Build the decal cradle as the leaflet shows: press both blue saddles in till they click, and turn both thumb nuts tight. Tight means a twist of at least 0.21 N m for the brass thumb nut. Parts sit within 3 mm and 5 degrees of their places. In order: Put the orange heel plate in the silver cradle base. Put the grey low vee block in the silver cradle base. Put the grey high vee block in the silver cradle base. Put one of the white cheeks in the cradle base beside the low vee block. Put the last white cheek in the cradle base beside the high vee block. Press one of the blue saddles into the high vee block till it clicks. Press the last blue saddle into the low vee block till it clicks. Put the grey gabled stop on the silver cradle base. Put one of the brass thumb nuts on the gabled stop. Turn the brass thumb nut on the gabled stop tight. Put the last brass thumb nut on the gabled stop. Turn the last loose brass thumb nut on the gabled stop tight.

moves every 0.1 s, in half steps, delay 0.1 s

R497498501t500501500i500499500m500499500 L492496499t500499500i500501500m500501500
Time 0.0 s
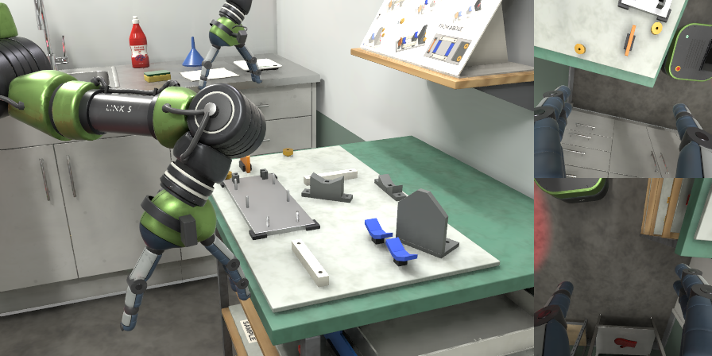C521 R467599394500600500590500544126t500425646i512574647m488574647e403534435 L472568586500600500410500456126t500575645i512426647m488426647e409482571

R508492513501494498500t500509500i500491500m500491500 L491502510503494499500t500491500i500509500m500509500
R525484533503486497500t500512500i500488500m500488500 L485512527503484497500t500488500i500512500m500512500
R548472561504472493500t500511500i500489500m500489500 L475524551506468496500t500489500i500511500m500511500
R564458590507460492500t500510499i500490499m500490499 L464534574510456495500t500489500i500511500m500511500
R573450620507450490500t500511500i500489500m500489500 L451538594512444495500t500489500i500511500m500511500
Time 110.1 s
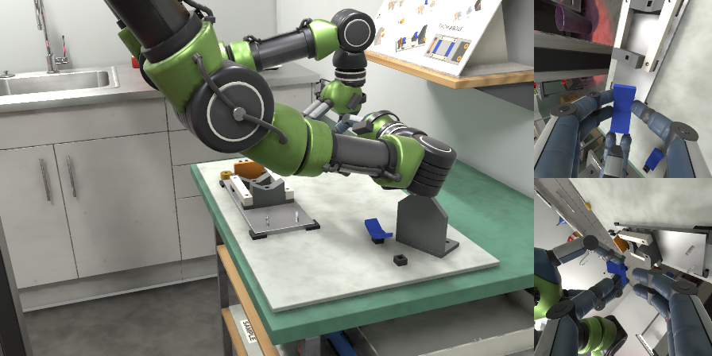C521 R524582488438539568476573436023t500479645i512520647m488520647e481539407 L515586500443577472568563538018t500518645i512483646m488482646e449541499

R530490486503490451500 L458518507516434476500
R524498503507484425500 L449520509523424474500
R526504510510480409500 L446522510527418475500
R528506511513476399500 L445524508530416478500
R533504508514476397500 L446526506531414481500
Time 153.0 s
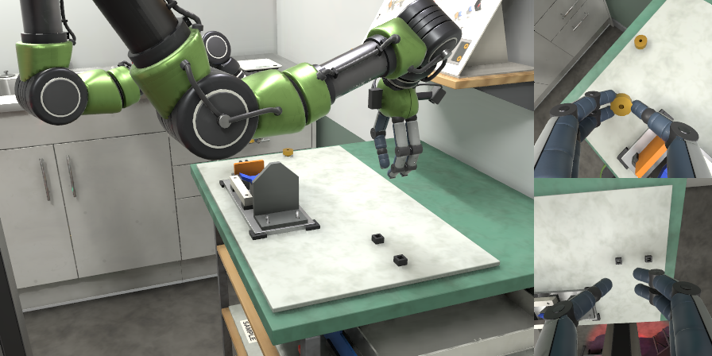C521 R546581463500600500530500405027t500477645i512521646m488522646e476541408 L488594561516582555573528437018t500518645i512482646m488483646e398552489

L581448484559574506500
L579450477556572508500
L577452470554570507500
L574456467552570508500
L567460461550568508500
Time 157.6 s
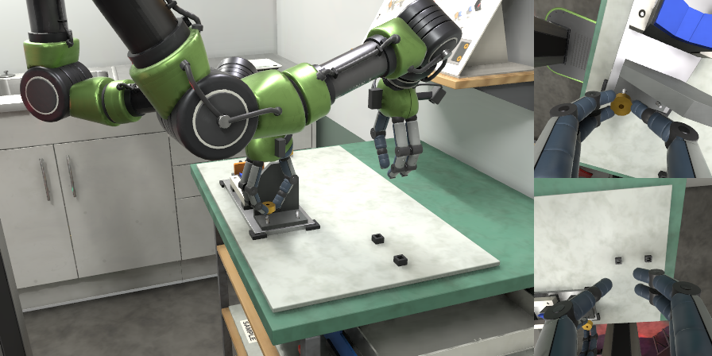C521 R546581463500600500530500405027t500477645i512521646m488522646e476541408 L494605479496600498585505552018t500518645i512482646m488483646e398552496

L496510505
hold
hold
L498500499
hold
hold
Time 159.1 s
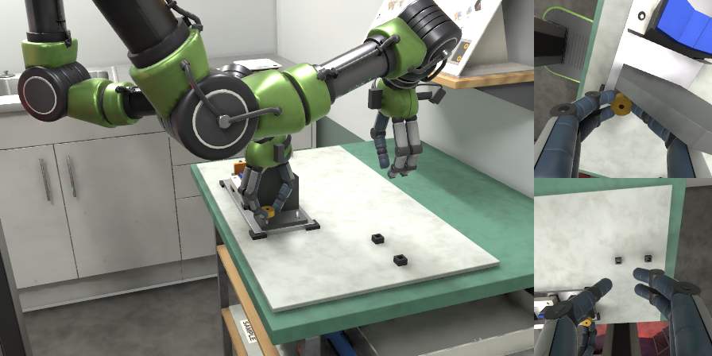C521 R546581463500600500530500405027t500477645i512521646m488522646e476541408 L494608480497600498585504552018t500518645i512483646m488484646e397552496

L500508500
hold
L500502500
L500500500
hold
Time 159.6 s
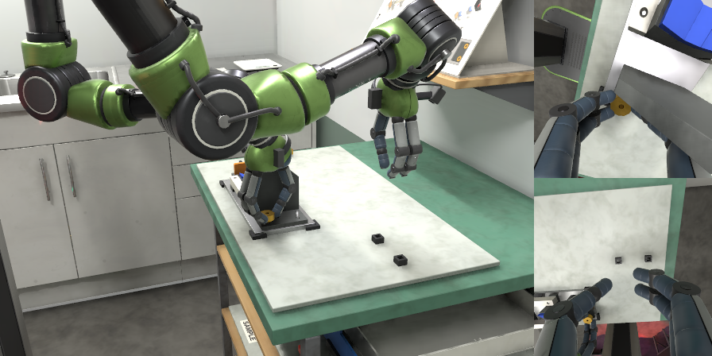C521 R546581463500600500530500405027t500477645i512521646m488522646e476541408 L494610480497600498585504552019t500518645i512481646m488482646e397552496

hold
Lt500494498i500506498m500506498
Lt500501500i500501500m500501500
Lt500502500i500499500m500499500
Lt500503500i500498500m500498500
Lt500504500i500497500m500497500
Li500497500m500497500
Li500497500m500497500
Li500499500
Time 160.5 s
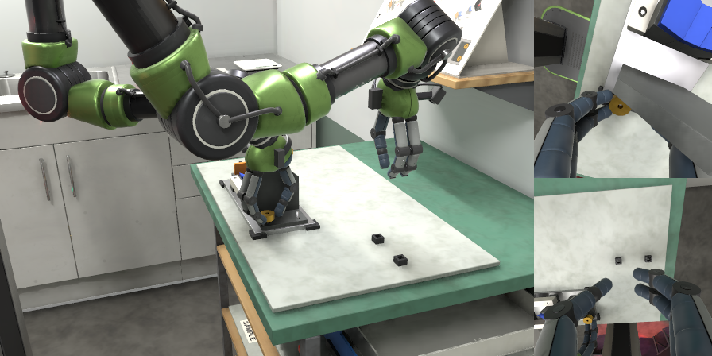C521 R546581463500600500530500405027t500477645i512521646m488522646e476541408 L494610480497600498585504552028t500523645i512477646m488478646e397552496

L489500503511500504500t500501500i500499500m500498500
L472500510529500509500t500501500
L468498500536500512500t500502500
L480498477i500499500m500499500
L506496456
L527496448t500498500
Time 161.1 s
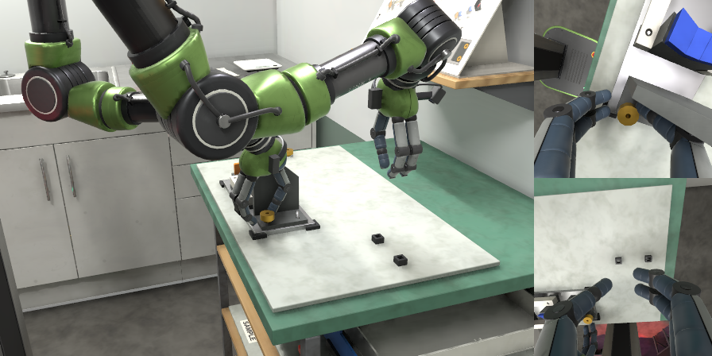C521 R546581463500600500530500405027t500477645i512521646m488522646e476541408 L490610480492599514585500553033t500527645i512477646m488477646e399552496

L538498460t500493499
L541498484t500492499
L531498514t500497500
L513498540t500500501
L489500553t500501500
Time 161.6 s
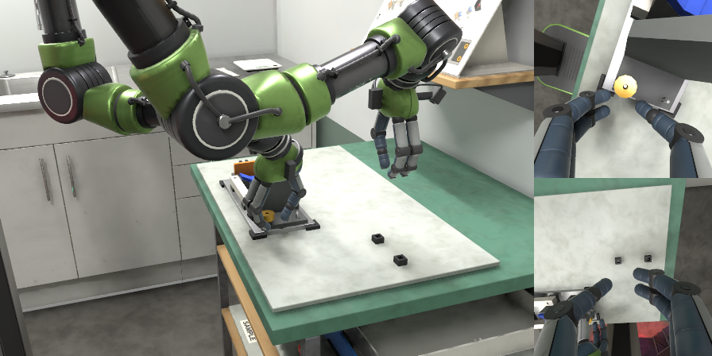C521 R546581463500600500530500405027t500477645i512521646m488522646e475541408 L497609475491598515585500553031t500524645i512476646m488476646e408552493

L468500555t500501500
L456500539i500507499
L453500516i500507499
L466500489i500502500m500505499
L484500464m500502500
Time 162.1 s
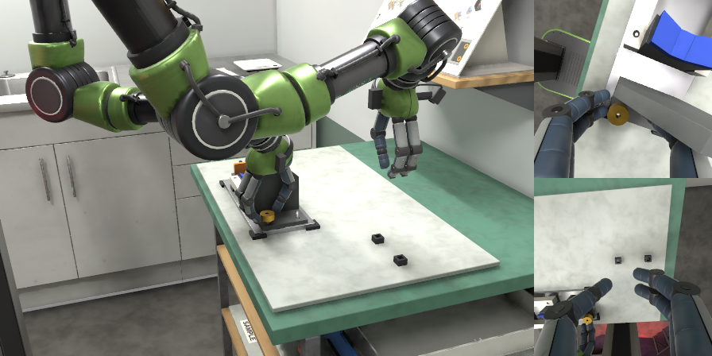C521 R546581463500600500530500405027t500477645i512521646m488522646e476541408 L491609483491599515585500553032t500525645i512476646m488475647e399552496

L508502450
L528502450
L539502462t500495499
L543500484t500493499
L531496514t500497500
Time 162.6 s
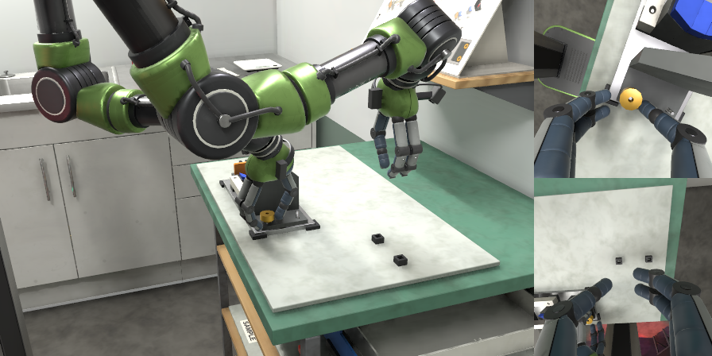C521 R546582463500600500530500405027t500477645i512521646m488522646e476541408 L495610475491598515585499553032t500526646i512476647m488476647e407552493

L513496540t500499500
L490496551t500501500
L468498553
L459500537i500509498
L453502515502502501500i500508498
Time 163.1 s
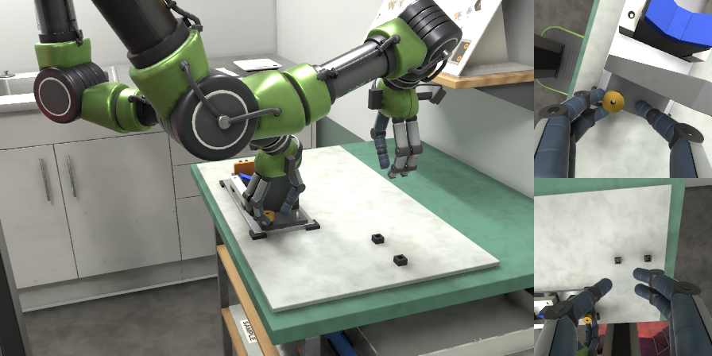C521 R546581463500600500530500405027t500477645i512521646m488522646e476541408 L495609482491599514585500553036t500525646i512473647m488471648e402552495

L464502487i500502500m500506499
L484500459
L505500445m500501500
L527498441
L539498456t500494499
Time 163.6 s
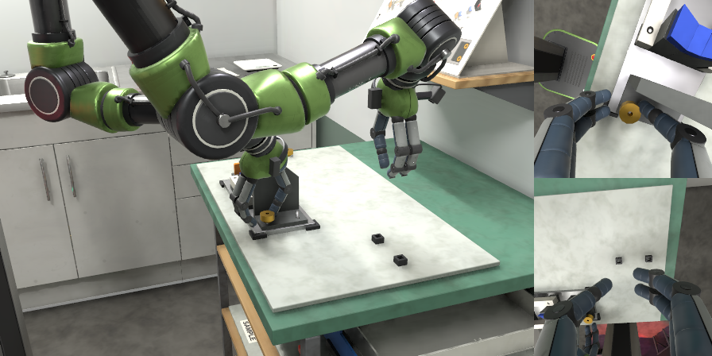C521 R546581464500600500531500405027t500477645i512521646m488522646e476541408 L490610479491598515585499552036t500530646i512476647m488476647e401552496

L541498484t500493499
L528496517t500497500
L511498545t500499500
L488500557t500501500
L468502555i500502499
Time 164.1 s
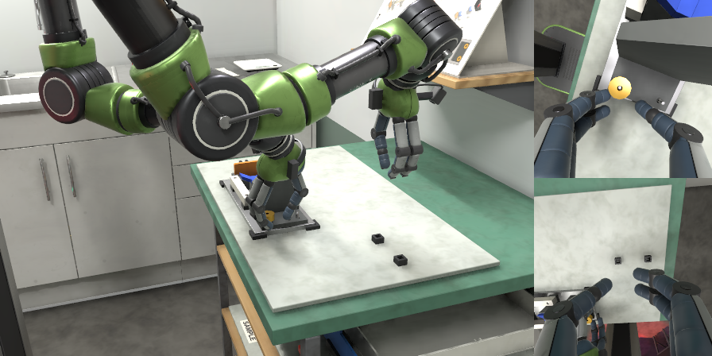C521 R546581463500600500530500405027t500477645i512521646m488522646e476541408 L497610476491598515585500552032t500524646i512474647m488476647e408552493

L459502537i500508498
L456500513i500507498
L467500485i500502500m500505499
L486500458m500502499
L509502446i500499501
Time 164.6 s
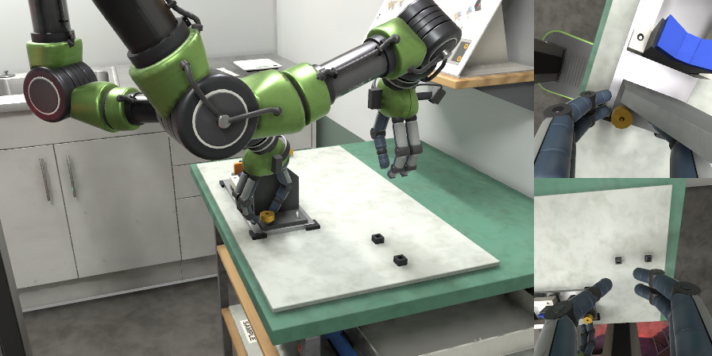C521 R546581463500600500530500405027t500477645i512521646m488522646e476541408 L490610481491598515585500552031t500525646i512477646m488476647e400552496

L528500446i500499500
L536500459t500494499
L538498485t500493499
L528498517t500498499
L511498545
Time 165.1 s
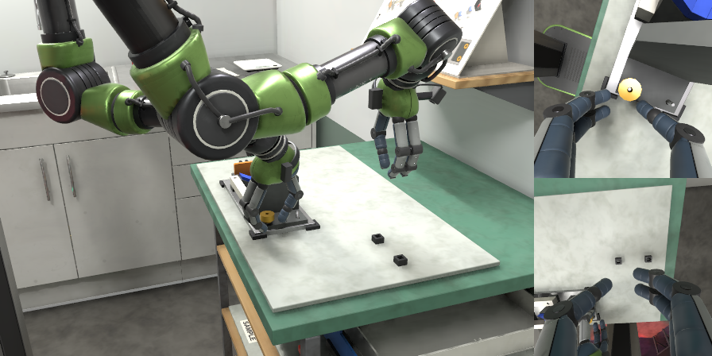C521 R546581463500600500530500405027t500477645i512521646m488522646e476541408 L496610473491598515585500552031t500525646i512476647m488477646e407552493

L488498557t500501500
L467498557
L458498539i500508499
L457498516i500507499
L468498488i500502499m500506499
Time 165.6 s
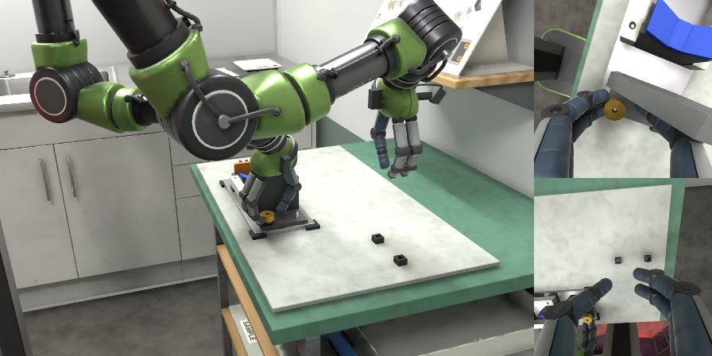C521 R546581463500600500530500405027t500477645i512521646m488522646e476541408 L493610482491599515585500553035t500525645i512474647m488471647e402552495

L486498460i500500499m500502500
L506498447i500499500
L527498448
L530498457
L521498473t500494499
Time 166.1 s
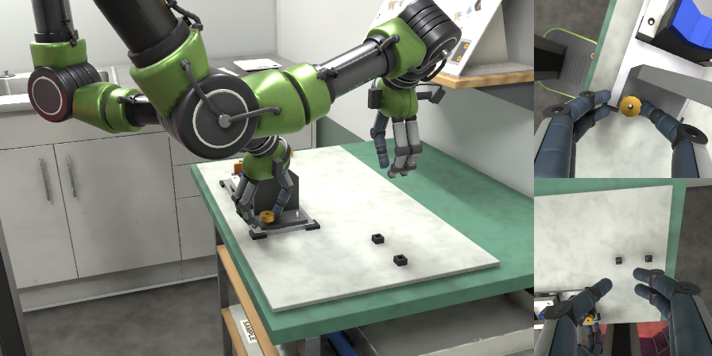C521 R546581464500600500531500405027t500477645i512521646m488522646e476541408 L492610477491598515585499553036t500530646i512476646m488476647e403552495

Lt500498500
hold
hold
hold
hold
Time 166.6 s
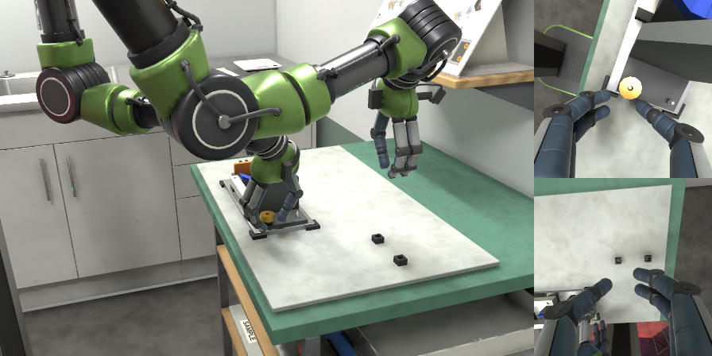C521 R546581463500600500530500405027t500477645i512521646m488522646e476541408 L495610473491598515585500552031t500525646i512476646m488476647e407552493

hold
L498500499
hold
hold
L512500508
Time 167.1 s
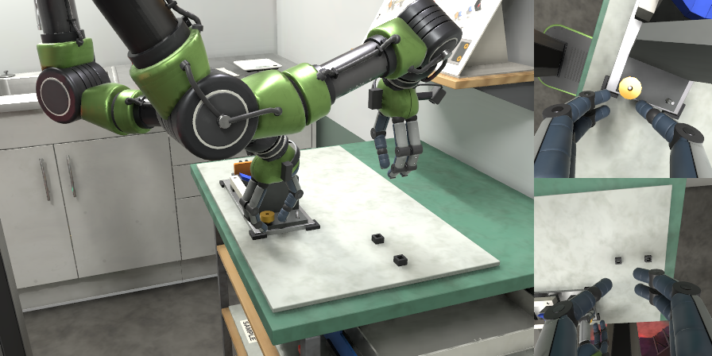C521 R546581463500600500530500405027t500477645i512521646m488522646e476541408 L495610473491598515585500552032t500525646i512476646m488476647e407552493

L522500517
L518498535
L499500548
L475500553
L458502547i500508499
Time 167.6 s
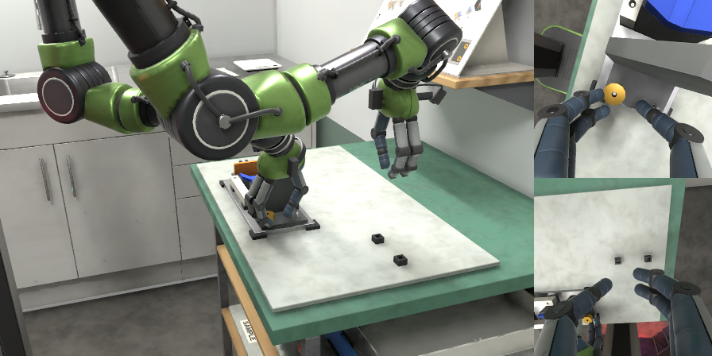C521 R546581463500600500530500405027t500477645i512521646m488522646e476541408 L497610479491598515585500553035t500525646i512468648m488476647e407552493

L452500525i500510499
L456500501i500505499
L474500471i500501500m500504499
L494500448i500499500m500501500
L518500445
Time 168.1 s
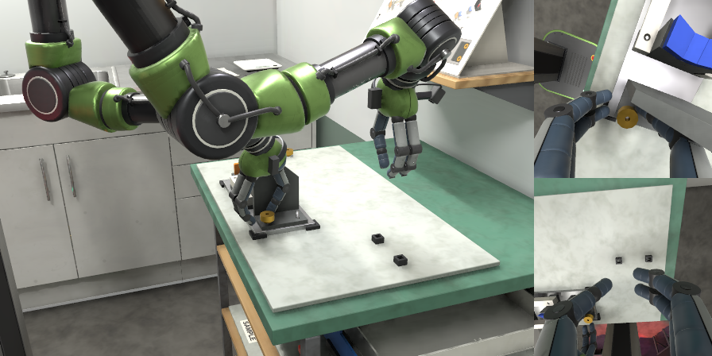C521 R546581464500600500531500405027t500477645i512521646m488522646e476541408 L489610480491598515585499552034t500528646i512477646m488476647e400552496

L535500448
L541500471t500492498
L537498497t500494499
L520498529t500498500
L503498549t500501500
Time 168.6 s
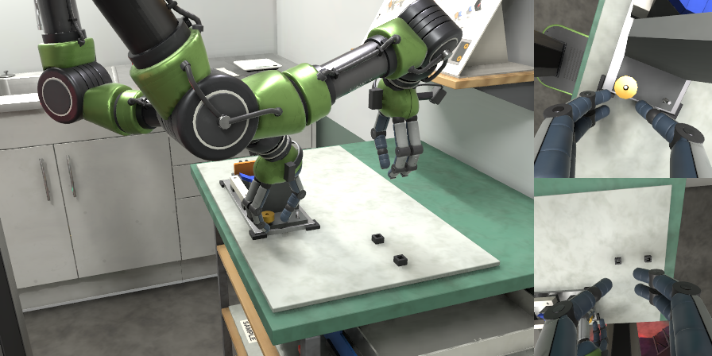C521 R546581463500600500530500405027t500477645i512521646m488522646e476541408 L497610474491598515585500552031t500524645i512477646m488476647e407552493

L479498554t500501500
L462500547
L457500524i500507499
L460500502
L476498471i500501500m500503499
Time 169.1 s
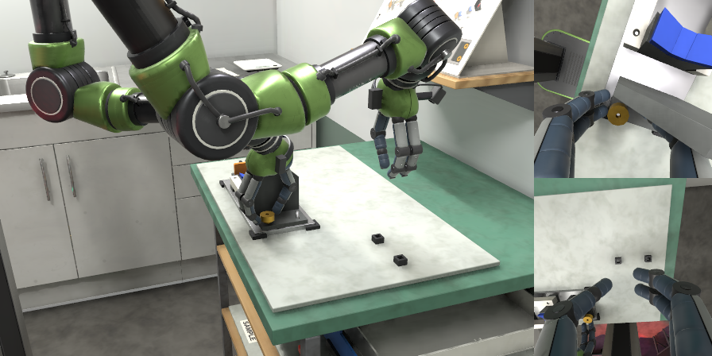C521 R546581463500600500530500405027t500477645i512521646m488522646e476541408 L492610483491598515585500552033t500525645i512476647m488474647e401552495

L493498449
L517500447
L535502450
L542502474t500492499
L540500500t500494499
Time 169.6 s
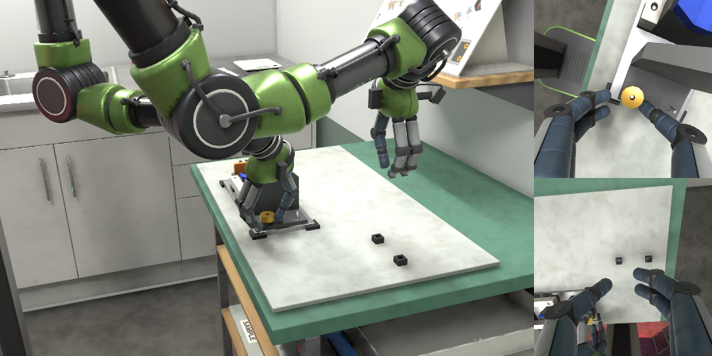C521 R546582463500600500530500405027t500477645i512521646m488522646e476541408 L495610474491598515585500552032t500526646i512477647m488476646e406552493

L522500530t500498500
L503500549t500501500
L479500554t500501500
L461500549
L455498528i500509498
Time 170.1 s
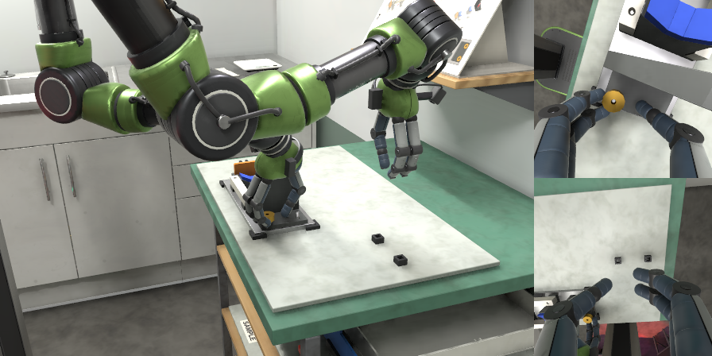C521 R546581463500600500530500405027t500477645i512521646m488522646e476541408 L496610480491599515585500553035t500525645i512470648m488474647e406552493

L456500505
L473500473i500501500m500505500
L493500449m500501500
L518500443
L535500448
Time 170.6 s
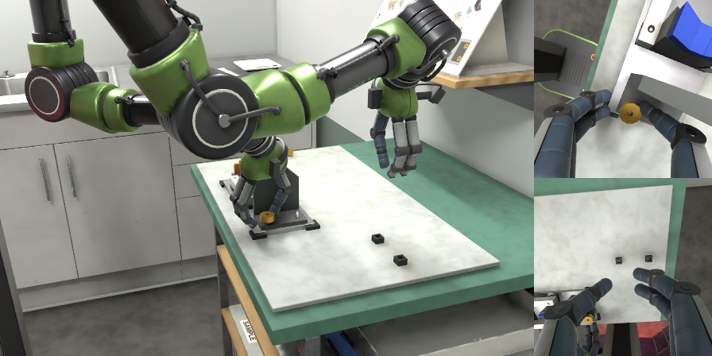C521 R546581464500600500531500405027t500477645i512521646m488522646e476541408 L491610477491598515585499553037t500531646i512476647m488476647e402552495

L541500471t500493499
L538498500
L522496530t500499500
L503496551
L478498556
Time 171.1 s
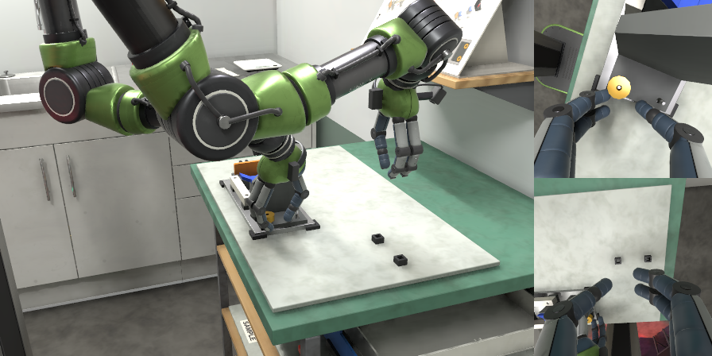C521 R546581463500600500530500405027t500477645i512521646m488522646e476541408 L498610477491598515585500552034t500525645i512471648m488476647e408552493

L461498550
L456498526i500509498
L455500502m500505499
L473500473i500501500m500505499
L492500451m500502500
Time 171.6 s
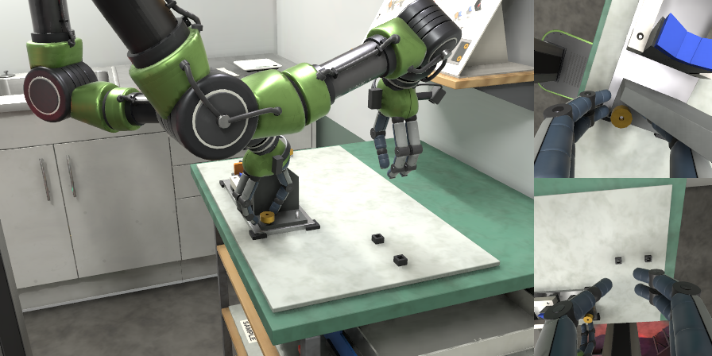C521 R546581463500600500530500405027t500477645i512521646m488522646e476541408 L490610481491598515585500552031t500525645i512477646m488476646e400552496

L520500445
L537500449
L542500474t500493499m500499500
L537498503
L519498533t500499500
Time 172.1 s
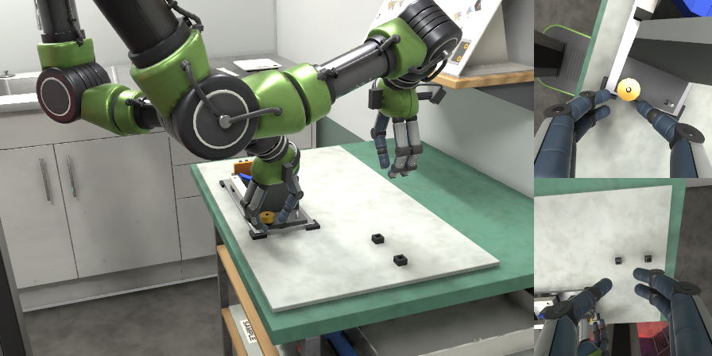C521 R546581463500600500530500405027t500477645i512521646m488522646e476541408 L496610474491598515585500552032t500525646i512476647m488476647e407552493

L501498551
L476498555
L461498549i500507498
L454498525i500509498m500501500
L458498501m500506499
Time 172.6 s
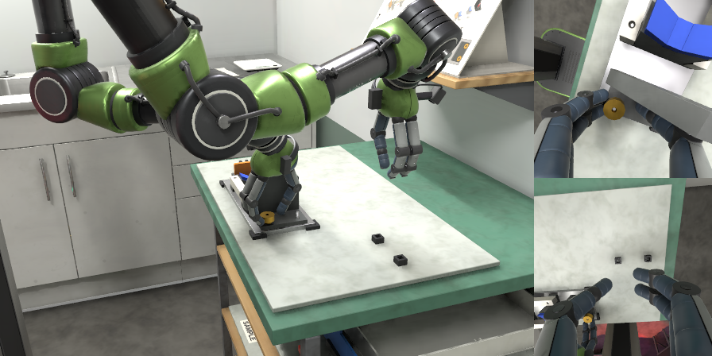C521 R546581463500600500530500405027t500477645i512521646m488522646e476541408 L493610483491598515585500552033t500525646i512476646m488472647e401552495

L474500471i500501500m500505499
L494500452m500502500
L519500447i500499500
L533500450
L529502463t500494498
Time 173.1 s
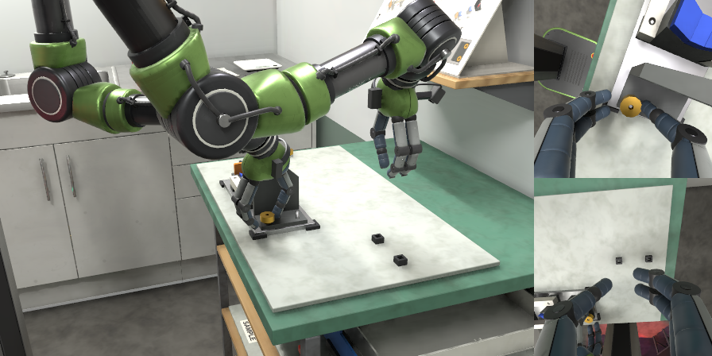C521 R546581464500600500531500405027t500477645i512521646m488522646e476541408 L492610477491598515585499553036t500530647i512477646m488476647e402552495

Lt500495499
Lt500499500m500499500
hold
hold
hold
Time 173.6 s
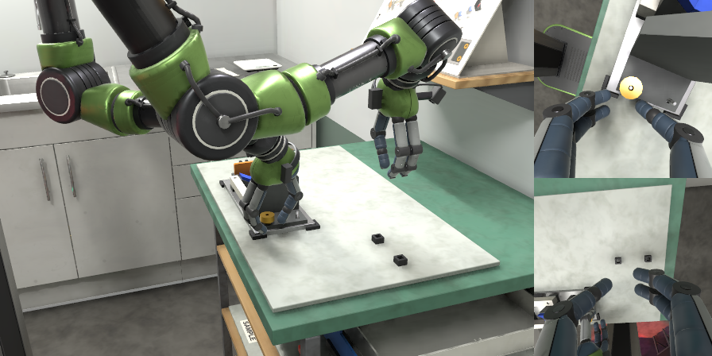C521 R546581463500600500530500405027t500477645i512521646m488522646e476541408 L495610473491598515585500552031t500525646i512476646m488476647e407552493

L513498506
L522498516
L517498533
L499498548
L475498551
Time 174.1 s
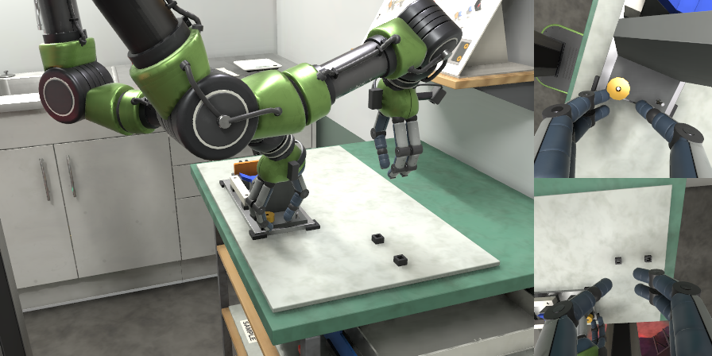C521 R546582463500600500530500405027t500477645i512521646m488522646e476541408 L498610476491598515585500552033t500525646i512473647m488476647e408552492

L459500548
L454500525i500509499
L457500503i500504500m500504499
L474500471i500501500m500504499
L493500449m500502500
